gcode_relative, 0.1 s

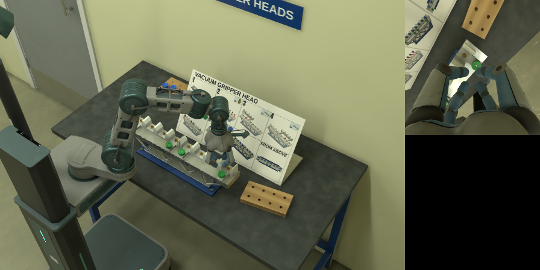R 338 -457 201, 0 -1 -100, -99 13 0, 29, tips 0 -24 157, 24 0 157, 0 24 157, -24 0 157. Base. Camera -649 -1170 1579, 55 44 -71, 60 -80 -3

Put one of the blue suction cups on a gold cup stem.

G91 G1 X0.4 Y0.3 Z0.1 A0.0 B-0.3 C0.2 S30.0
